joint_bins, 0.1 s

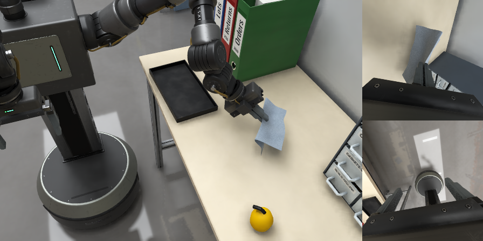R joints 149 -11 -135 78 -38 68 -172, 506 14 250, 0 0 -100, 0 -100 0, 110. L joints -33 134 8 107 -57 -22 106, 525 643 96, 39 64 -67, 28 61 74, 2. Torso joints 590. Camera 1011 196 769, -62 22 -75, 34 94 0

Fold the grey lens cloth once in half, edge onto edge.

128 128 128 128 128 128 128 255 119 128 129 132 129 116 132 0 128
